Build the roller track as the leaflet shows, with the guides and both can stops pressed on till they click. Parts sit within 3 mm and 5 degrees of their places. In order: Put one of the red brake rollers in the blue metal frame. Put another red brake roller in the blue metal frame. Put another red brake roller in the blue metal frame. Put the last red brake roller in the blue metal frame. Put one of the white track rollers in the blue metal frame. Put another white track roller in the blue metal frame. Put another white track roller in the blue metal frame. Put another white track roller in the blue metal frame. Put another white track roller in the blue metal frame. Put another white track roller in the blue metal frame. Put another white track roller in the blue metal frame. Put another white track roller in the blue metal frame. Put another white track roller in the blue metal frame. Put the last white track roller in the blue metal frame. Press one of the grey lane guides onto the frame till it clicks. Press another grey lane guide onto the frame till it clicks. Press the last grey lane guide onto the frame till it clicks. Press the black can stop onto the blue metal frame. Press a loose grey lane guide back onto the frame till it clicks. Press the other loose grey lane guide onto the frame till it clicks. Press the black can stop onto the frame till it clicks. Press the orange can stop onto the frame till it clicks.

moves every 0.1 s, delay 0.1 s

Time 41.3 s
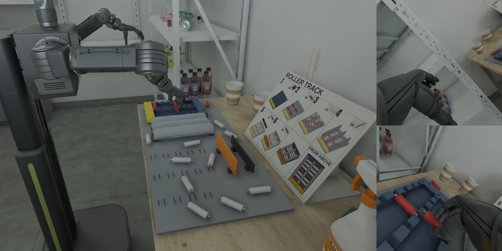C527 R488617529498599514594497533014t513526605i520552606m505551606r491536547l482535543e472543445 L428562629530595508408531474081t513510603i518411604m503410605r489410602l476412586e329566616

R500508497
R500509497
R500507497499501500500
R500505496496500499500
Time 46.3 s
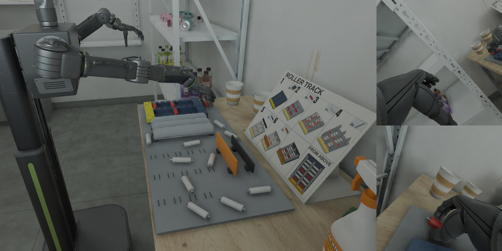C527 R527626563518597516598483495026t513520605i520558606m506558605r491534555l482533550e453567498 L428562629530595509408531474081t513510603i518411604m503410605r489410602l476412586e329566616

Ri500494500m500495500
Rt500506500i500494500m500495500
Rt500507500i500494500m500495500
Rt500507499i499499499m500495500
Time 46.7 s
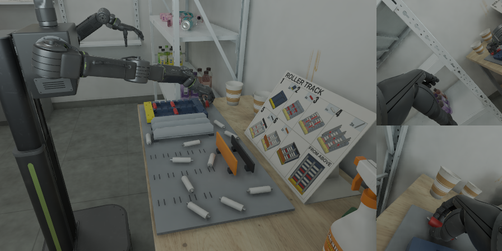C527 R527626563518597516598483495018t513522605i520552606m506553605r491534555l482533550e452567498 L428562629530595509408531474081t513510603i518411604m503410605r489410602l476412586e329565616

Rt500505499i499498499m500499500
Rt500509498i499495499m499498499l501500499
Rt500513496i499492498m499495497r500500498l501500498
Rt501516495i499491497m499493496
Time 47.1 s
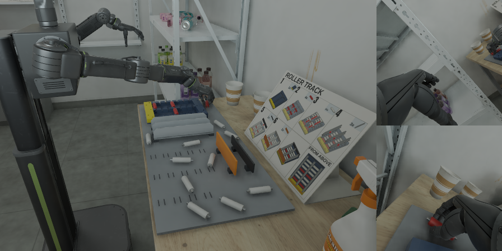C527 R527626563518597516598483495014t513524605i520550606m505551606r491534555l482533550e452567498 L428562629530595509408531474081t513510603i518411604m503410605r489410602l476412586e329565616

R498496498m500494497r500500498l501500498
R498487497r500500498l501500498
R493473494501499501500r500500498e526488470
R485458488502497505500r500500498l500500498
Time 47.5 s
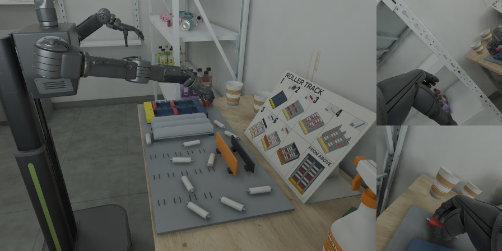C527 R527625563518597516598483495013t513525605i521550606m505551605r491534553l483533547e453566497 L428562629530595508408531474081t513510603i518411604m503410605r489410602l476412586e329566616

R470451480503495510500
R454452469504493515500r500500498l500500498
R440460462505491520500e530482425
R431468457505489522500r500500498l500501498e523477427
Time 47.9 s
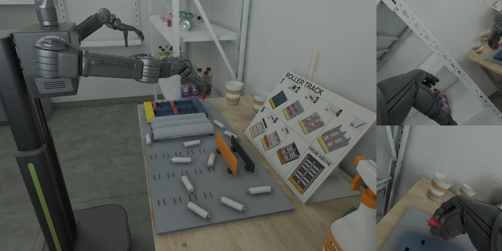C527 R519612558509598520600491498013t512525605i521549606m506551605r492534551l482533545e465560479 L428562629530595508408531474081t513510603i518411604m503410605r489410602l476412586e329565616

R426478455504488524500e516471432
R424488454503488525500e510474440
R423498453502489526500t502514496r500501499l500501499
R424505454502489526500
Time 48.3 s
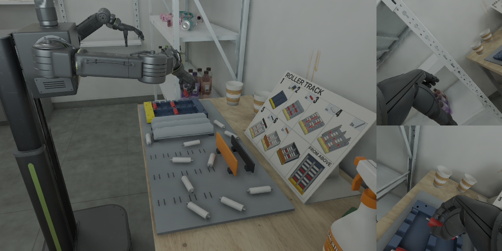C527 R496604545484596525599513510013t512525605i521549606m506551605r492534549l482534544e472552456 L428562629530595508408531474081t513510603i518411604m503410605r489410602l476412586e329565616

R430514457502490523500
R440524464501492518500
R456529473500495512500r500501499l500501500e494518476
R473530484500497507500e496514488
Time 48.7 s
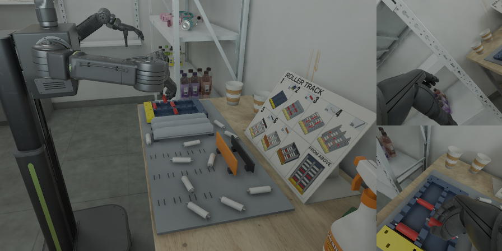C527 R473608532460588525591536521013t512525605i521549605m506551605r492535548l482535543e471555440 L428562629530595508408531474081t513510603i518411604m503410605r489410602l476412586e329566616

R487523493500498504500e497512495
R495514497e499507499
R498506498
hold
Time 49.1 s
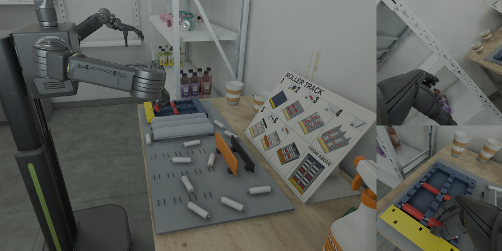C527 R466616529453585523588542524013t512525605i521549605m506551605r492535547l482535543e470559437 L428562629530595508408531474081t513510603i518411604m503410605r489410602l476412586e329566616

hold
hold
hold
R499504499500503501500
R499508499500505501500
